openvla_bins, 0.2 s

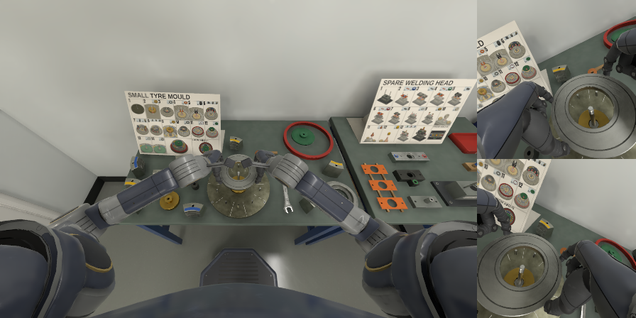R 64 44 646, -26 53 81, 3 -83 56, 52, tips 7 2 124, 11 94 125, 6 45 63, -10 43 56, -22 42 51. L -63 43 648, 26 53 81, 2 83 -56, 54, tips 8 0 124, 12 -93 125, 6 -45 63, -10 -43 56, -22 -41 50. Base. Head 0 56. Camera 704, 0 -56 -83

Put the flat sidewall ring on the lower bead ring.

126 145 151 128 128 128 100 128 128 128 128 128 128 128 128 128 128 128 128 128 128 128 127 145 150 128 128 128 103 128 128 128 128 128 128 128 128 128 128 128 128 128 128 128 128 128 128 128 128
